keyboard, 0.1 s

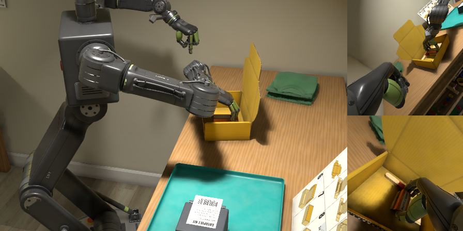R 167 854 1450, 0 100 0, 100 0 1, 61, tips 15 10 125, 21 86 126, 4 86 125, -13 81 122, -28 83 109. L 58 710 1755, 22 97 -15, -80 26 54, 0, tips 21 -44 81, 18 -48 125, 6 -43 74, -10 -40 67, -22 -38 60. Base. Camera 1732, -1 50 86, 100 2 0

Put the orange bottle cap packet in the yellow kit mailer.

R> f1 x14 thumb 0 -5 0 index 0 3 0 middle 0 2 0
